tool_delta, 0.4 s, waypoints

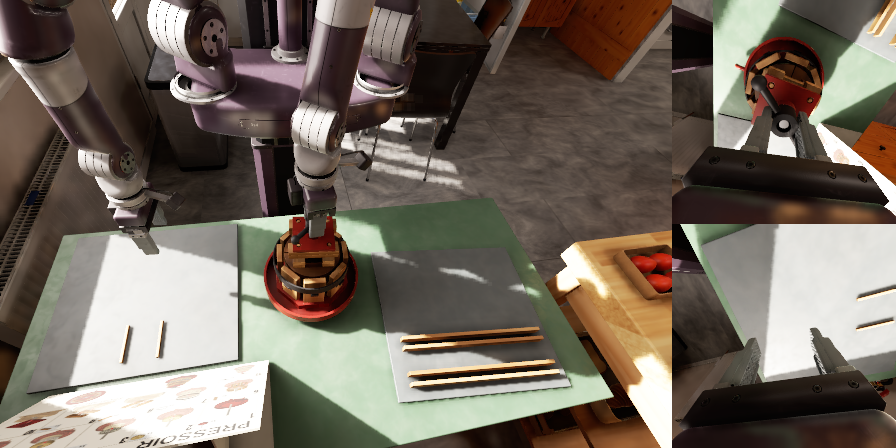R -353 630 421, 0 100 0, 10 0 -100, 70. L 1 507 385, 0 100 0, 27 0 -96, 34. Base. Camera 760, 7 80 60, 100 -9 0

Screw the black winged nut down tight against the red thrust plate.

R500500500500499500500 L499500501500500503514 B500500500
